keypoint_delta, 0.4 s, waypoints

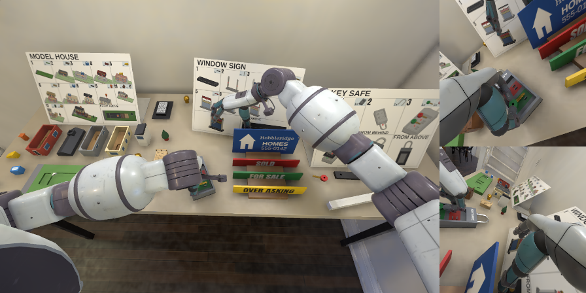R 46 592 540, -8 100 3, -95 -8 31, 119, tips 21 -14 152, 30 130 154, 6 130 154. L -91 657 303, -7 98 -19, 8 -19 -98, 7, tips 25 -38 134, 27 -75 136, 9 -56 78. Base. Head 14 54. Camera 691, 0 81 58, 100 0 0

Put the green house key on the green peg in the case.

R500500500499499500500499502t500500500i500500500m500500500 L500506500499501507501499493t501493497i501506497m500500500 B500500500 E500500
